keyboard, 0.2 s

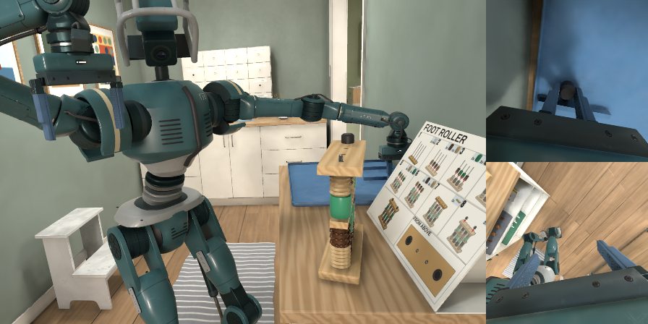R -276 62 563, 0 100 0, -67 0 -74, 110. L 530 386 1137, 0 100 0, -100 0 9, 28. Base. Camera 408, -2 25 97, 100 7 0

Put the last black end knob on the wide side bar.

L> a2 r12 s1 x28
